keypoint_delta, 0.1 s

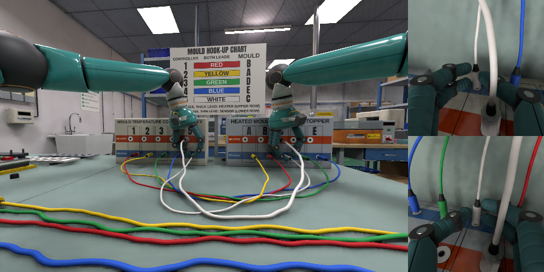R 266 80 424, 22 97 12, -98 22 -2, 12, tips 0 -14 143, 12 15 145, -12 15 145. L -41 78 448, 25 96 11, -96 23 18, 8, tips 0 12 143, 12 -14 144, -12 -14 145. Base. Camera 130, 0 5 100, 100 0 0

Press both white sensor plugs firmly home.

R500505500508498500492502500t500494502i500502501m500503501 L500505500494501501506499499t500508503i500496502m500496502
